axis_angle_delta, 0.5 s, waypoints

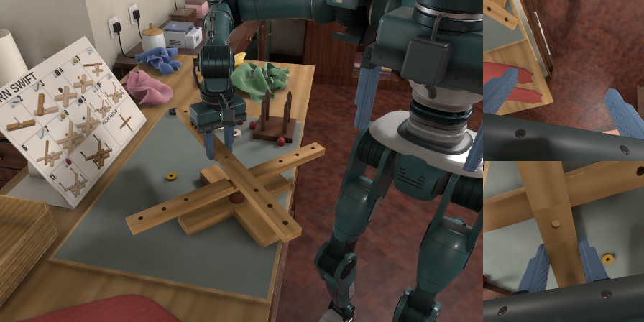R 390 -324 141, 0 -1 -100, 95 -31 0, 35. L 503 97 416, 0 0 -100, 0 100 0, 110. Base. Camera 890 199 645, -59 -54 -59, -67 74 0

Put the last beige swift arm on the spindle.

right position: -0.7 2.2 -1.4; rotation: 0.17 0.00 0.98 3.4; gripper: 0.0
left position: 0.0 0.0 0.0
base: 0.0 0.0 0.0
